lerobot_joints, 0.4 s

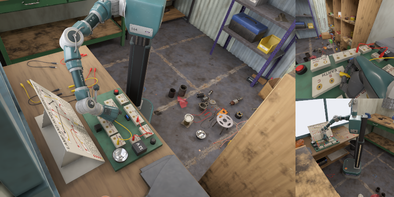R joints 80 20 -122 58 -25 66 109, 486 -19 816, -53 -1 -85, -2 100 1, 0, tips 18 35 105, 19 56 107, 7 44 63, -10 41 57, -22 41 51. Torso joints 721. Base. Camera 1211 182 1791, -67 -3 -74, -19 97 14
{"j1.pos": 80.3, "j2.pos": 20.0, "j3.pos": -122.3, "j4.pos": 58.4, "j5.pos": -24.7, "j6.pos": 66.2, "j7.pos": 108.8, "grip.pos": 1, "thumb_x.pos": 18.1, "thumb_y.pos": 34.7, "thumb_z.pos": 105.5, "index_x.pos": 18.7, "index_y.pos": 56.0, "index_z.pos": 107.1, "middle_x.pos": 6.7, "middle_y.pos": 44.3, "middle_z.pos": 63.2, "ring_x.pos": -9.7, "ring_y.pos": 41.4, "ring_z.pos": 56.7, "little_x.pos": -21.7, "little_y.pos": 41.4, "little_z.pos": 51.3, "t1.pos": 720.6, "forward.pos": 0.0, "left.pos": 0.0, "turn_left.pos": 0.0}

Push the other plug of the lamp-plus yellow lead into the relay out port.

{"j1.pos": 80.5, "j2.pos": 20.2, "j3.pos": -122.3, "j4.pos": 58.9, "j5.pos": -24.8, "j6.pos": 66.2, "j7.pos": 109.0, "grip.pos": 0, "thumb_x.pos": 18.1, "thumb_y.pos": 40.6, "thumb_z.pos": 102.6, "index_x.pos": 19.9, "index_y.pos": 49.1, "index_z.pos": 103.3, "middle_x.pos": 6.7, "middle_y.pos": 44.5, "middle_z.pos": 63.0, "ring_x.pos": -10.7, "ring_y.pos": 43.7, "ring_z.pos": 55.4, "little_x.pos": -21.3, "little_y.pos": 41.0, "little_z.pos": 51.6, "t1.pos": 720.5, "forward.pos": 0.0, "left.pos": 0.0, "turn_left.pos": 0.0}
